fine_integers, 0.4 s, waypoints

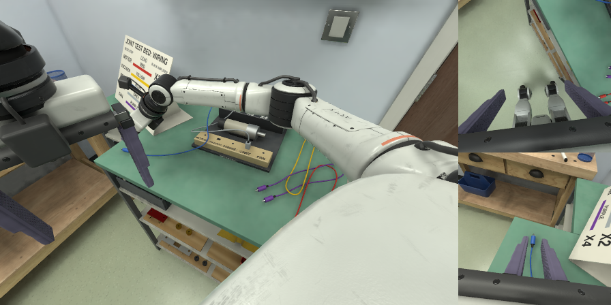R 733 -128 88, 59 37 -71, 53 -85 0, 28. L 373 -10 245, 0 0 -100, 0 -100 0, 128. Base. Head -40 44. Camera 133 -53 495, 55 -47 -69, -65 -76 0
73253,-12834,8793,-26208,-7513,-10674,2762,37286,-999,24479,-31413,-6,-10,12800,0,0,0,-7018,7658

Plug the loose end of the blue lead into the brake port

76187,-10786,3277,-26003,-7724,-10822,2762,37281,-1008,24456,-31419,-7,0,12800,0,-1,-2,-7016,7658
